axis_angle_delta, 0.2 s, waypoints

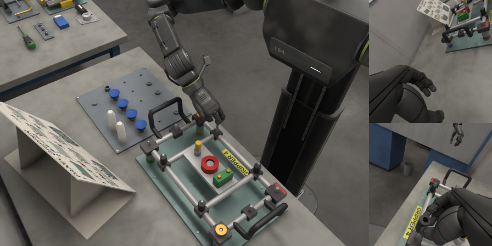R 323 -107 159, -31 13 -94, 25 97 5, 10, tips 12 28 104, 20 53 106, 5 48 105, -9 36 47, -18 35 43. L 435 507 234, 0 0 -100, -64 77 0, 32, tips 12 -17 104, 20 -61 106, 5 -62 105, -8 -34 55, -18 -33 50. Base. Camera 891 315 943, -47 -46 -76, -71 70 1

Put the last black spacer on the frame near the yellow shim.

right position: 0.2 0.2 -1.0; rotation: -0.99 -0.14 0.00 0.6; gripper: 0.0; thumb: 0.2 1.4 -0.5; index: -0.2 -1.2 -0.4; middle: 0.0 -0.2 -0.1
left position: 0.0 0.0 0.0
base: 0.0 0.0 0.0
